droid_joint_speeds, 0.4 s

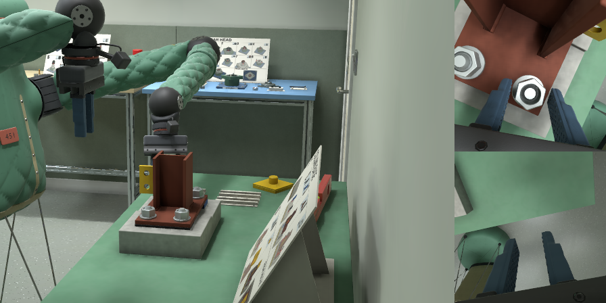R joints 125 71 -99 103 -73 111 25, 658 -520 335, 0 0 -100, 14 -99 0, 28. L joints 107 30 -102 119 -86 59 20, 645 -88 104, 14 -35 -92, -93 -36 0, 43. Torso joints 552. Camera 1267 -1611 602, -28 93 -24, 96 29 2

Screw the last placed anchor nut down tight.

[0.00, 0.00, 0.00, 0.00, 0.00, 0.00, 0.00, 0.75, 0.10, -0.07, -0.08, 0.07, -0.26, 0.08, 0.97, 0.62, -0.002]
